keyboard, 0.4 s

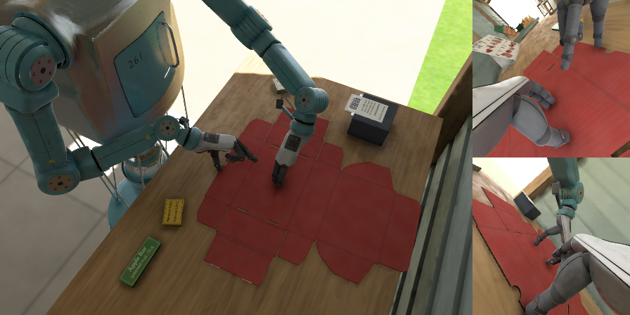R -1 868 600, 44 88 -18, 89 -46 -4, 68, tips 15 -11 123, 16 102 125, 6 44 74. L 131 892 590, 0 100 0, 44 0 90, 58, tips 15 -10 124, 21 -83 125, 4 -84 125. Base. Camera 1689, 0 81 58, 100 0 0

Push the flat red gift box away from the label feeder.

R> a7 r10 w2 k5 l11 x1
